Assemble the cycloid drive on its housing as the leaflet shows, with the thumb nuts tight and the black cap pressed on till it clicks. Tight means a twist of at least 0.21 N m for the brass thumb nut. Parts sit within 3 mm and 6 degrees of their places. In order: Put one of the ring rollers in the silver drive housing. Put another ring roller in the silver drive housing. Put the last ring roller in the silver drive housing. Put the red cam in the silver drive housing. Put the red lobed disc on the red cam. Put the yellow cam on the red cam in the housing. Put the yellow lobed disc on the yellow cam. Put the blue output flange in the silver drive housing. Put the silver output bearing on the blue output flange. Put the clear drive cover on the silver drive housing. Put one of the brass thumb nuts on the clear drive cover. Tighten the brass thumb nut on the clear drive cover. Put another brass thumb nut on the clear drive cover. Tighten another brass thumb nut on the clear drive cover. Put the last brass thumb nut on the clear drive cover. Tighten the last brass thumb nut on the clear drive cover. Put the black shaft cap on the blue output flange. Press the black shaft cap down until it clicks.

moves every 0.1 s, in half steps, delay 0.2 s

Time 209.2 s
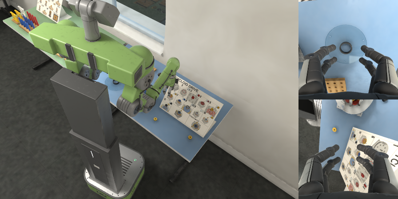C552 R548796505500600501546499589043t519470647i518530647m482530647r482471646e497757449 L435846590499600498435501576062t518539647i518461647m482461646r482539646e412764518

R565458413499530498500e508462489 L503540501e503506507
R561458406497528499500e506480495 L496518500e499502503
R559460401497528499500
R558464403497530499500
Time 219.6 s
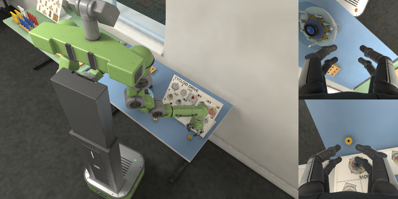C552 R587849457498600501432498574036t519474646i518526646m482525647r482474647e514764444 L447804558503600499400503501056t519536646i518464646m482464646r482536646e406762494

R496524500499494498500 L400466537500462504500e490468503
R497522499499496498500 L397466536499460503500e489460505
R499514498 L394464533501462502500e490460507
L390466531501462502500e491462509
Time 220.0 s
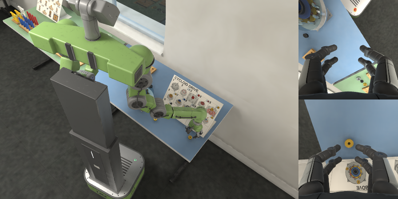C552 R586855458499600501427499569036t519474646i518526646m482525647r482474647e516764445 L426797566502600499404502474056t519536646i518464646m482464646r482536646e404756495

L388468525499462503500e490462511
L388470521499462503500e488470517
L389468518499462503500e486480522
L389466514501462502500
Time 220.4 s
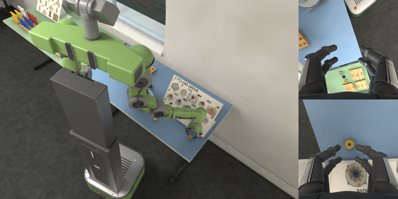C552 R586856458499600501427499569036t519474646i518526646m482525647r482474647e516765445 L403790572502600500414502449056t519536646i518464646m482464646r482536646e402748497

L390464506501462502500
L388466498499462503500
L390468488499462503500
L393474480501466502500
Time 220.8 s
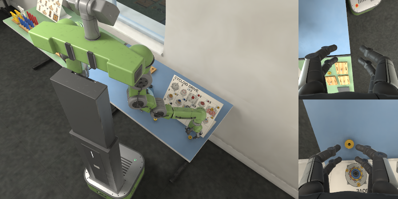C552 R586856458499600501427499569036t519474646i518526646m482525647r482474647e516765445 L380782573502600500432501427056t519536646i518464646m482464646r482536646e398744502

L395482480501474502500
L400490481499482503500
L427508486498490501500
L456522492
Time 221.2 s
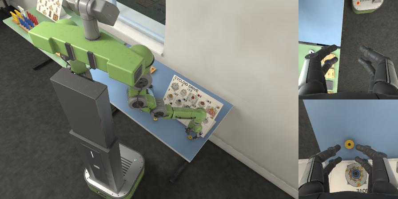C552 R586856458499600501427499569036t519474646i518526646m482525647r482474647e516765445 L356778569502600500448501414056t519536646i518464646m482464646r482536646e392741504

L480518496501498502500
hold
hold
hold
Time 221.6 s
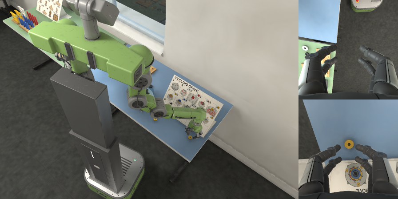C552 R586856458499600501427499569036t519474646i518526646m482525647r482474647e516765445 L352781569501600500450501414056t519536646i518464646m482464646r482536646e390743505

hold
hold
hold
R497498499
L498500496
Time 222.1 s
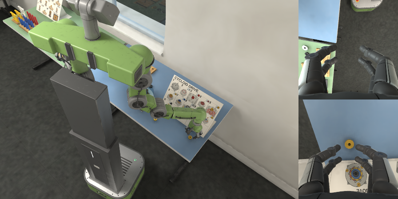C552 R586856458499600501427499569036t519474646i518526646m482525647r482474647e516765445 L352781568501600500450501414056t519536646i518464646m482464646r482536646e390743505

hold
hold
hold
R498512501
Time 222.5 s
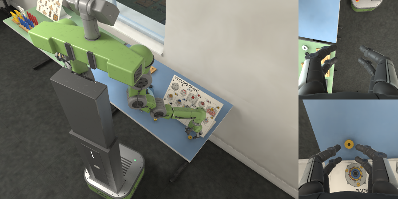C552 R586855458499600501427499569036t519474646i518526646m482525647r482474647e515765445 L352781568501600500450501414056t519536646i518464646m482464646r482536646e390743505

R496522502
R496526502
R497526499
R499520498
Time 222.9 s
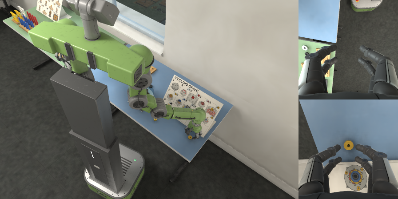C552 R586860458499600500427499569036t519474646i518526646m482525647r482474647e517765445 L352782568501600500450501414056t519536646i518464646m482464646r482536646e390743505

R498514496
hold
hold
hold
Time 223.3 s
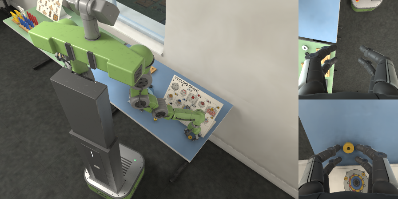C552 R586863458499600500427499569036t519474646i518526646m482525647r482474647e518766445 L352781568501600500450501414056t519536646i518464646m482464646r482536646e390743505

Rt500505500i500495500m500495500r500506500
Rt500511500i500489500m500489500r500512500
Rt500502499i500497499m500497499r500504499
Rt500510496i500485495m500484494r500516494
Rt500518492i500473488m500474488r500526488
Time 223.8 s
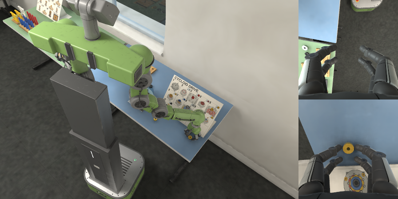C552 R586863458499600501427499569024t519481647i518520647m482519647r482481647e518766445 L352781568501600500450501414056t519536646i518464646m482464646r482536646e390743505

Rt500525489i500466483m500468483r500532483
Rm500479488r500521488
Rt500525489i500466483m500479489r500521489
Rr500520489
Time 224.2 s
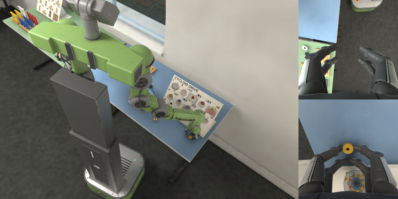C552 R586863458499600501427499569020t519482645i518518645m482505641r482495641e518766445 L352781568501600500450501414056t519536646i518464646m482464646r482536646e390743505

Rt500524489m500480489
Rt500522490i500467483m500481489r500519489
Rt500521490i500468484m500483490r500518490
Rt500520491i500470485m500484491r500516491
